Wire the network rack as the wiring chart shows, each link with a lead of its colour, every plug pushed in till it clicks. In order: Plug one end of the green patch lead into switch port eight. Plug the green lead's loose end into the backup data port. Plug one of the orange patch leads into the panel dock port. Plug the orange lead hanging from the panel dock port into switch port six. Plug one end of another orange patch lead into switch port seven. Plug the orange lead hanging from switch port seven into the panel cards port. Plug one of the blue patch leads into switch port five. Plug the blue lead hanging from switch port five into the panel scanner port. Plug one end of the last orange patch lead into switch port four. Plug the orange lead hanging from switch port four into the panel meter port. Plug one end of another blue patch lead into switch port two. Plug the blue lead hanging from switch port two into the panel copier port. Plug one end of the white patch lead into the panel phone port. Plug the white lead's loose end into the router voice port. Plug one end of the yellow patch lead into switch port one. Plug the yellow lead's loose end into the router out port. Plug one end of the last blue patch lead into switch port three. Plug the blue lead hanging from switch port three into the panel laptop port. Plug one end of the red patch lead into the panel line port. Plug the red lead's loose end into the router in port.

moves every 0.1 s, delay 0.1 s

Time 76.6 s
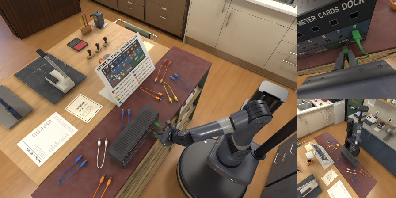C556 R515773377442571540557500582015e620685361

R499501502
R499501503
R499501503
R498501503
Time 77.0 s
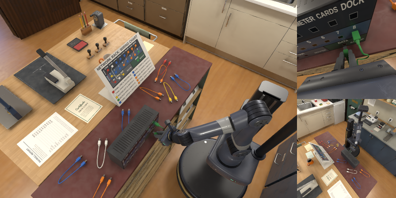C556 R515773378442571540557500582015e620686361

R498501502
R498500502
R498500502
R498500501
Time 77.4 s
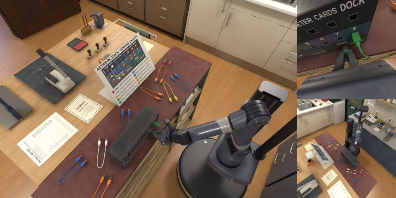C556 R514774379442571540557500583015e619686361

R498499500
R498499501
hold
R499500502
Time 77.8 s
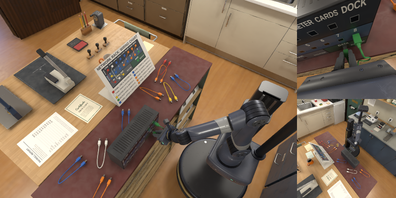C556 R513774379442571540557500582015e618686361

R499500502
R499501502
R498502503
R498502503
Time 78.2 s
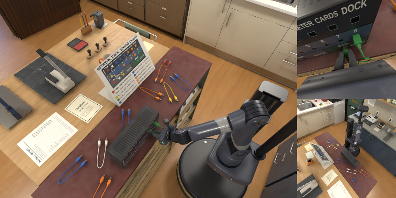C556 R513773379441571540556500583015e618686361

R498502503
R498502504
R498502504
R498502504
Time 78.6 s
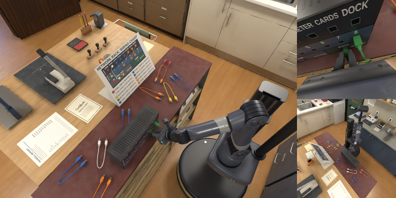C556 R512773380441570540556500583015e617686361

R498501504
R497501504
R496502505
R496501505500501500500
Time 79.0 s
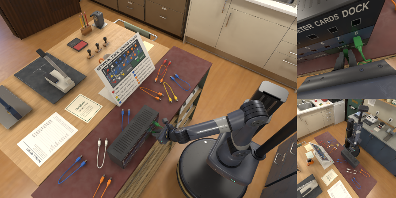C556 R511773380442571540556500583015e617686361

R496501505
R496501505
R496501505
R496501505
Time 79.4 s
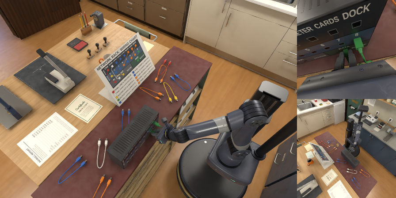C556 R511773381442571539556500583015e616686362

R496501505
hold
hold
R497501504
R499502503
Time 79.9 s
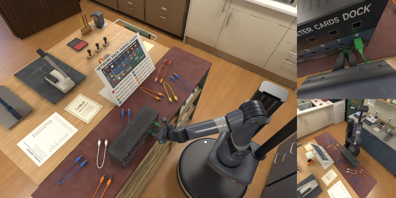C556 R511773381442571539556500583015e616686362

R500502502
R502502501
hold
R502502501
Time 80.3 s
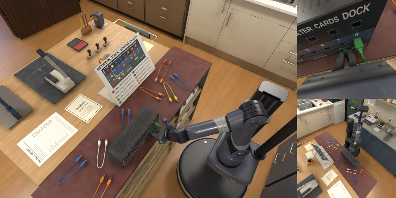C556 R511773381441570540556501583015e616686362

hold
hold
hold
R500500500500500500500
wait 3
R501500500500500500515
hold
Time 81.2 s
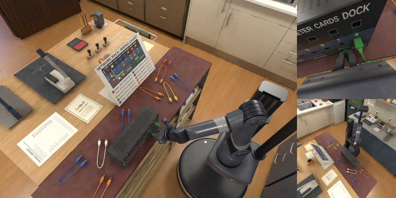C556 R511773381441570540556501583015e616686362

hold
R500499500
hold
hold
R502499499
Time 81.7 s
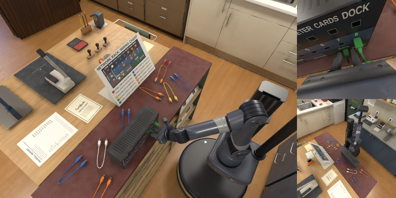C556 R511773381441570540556501583030e616686362

R504498498500500499500
R506495497
R507492496
R509490494
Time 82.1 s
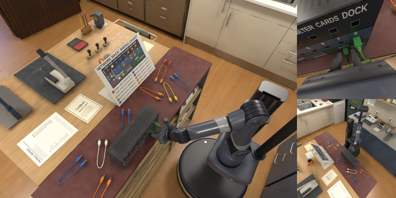C556 R512772380442571540556500583030e618686361

R511489492
R514489490
R516489489
R516488490
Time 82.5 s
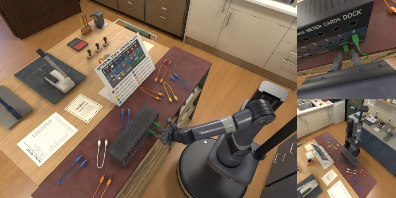C556 R517768377442571540556500583030e624685361

R515489491
R511492492
R507495494
R503498497
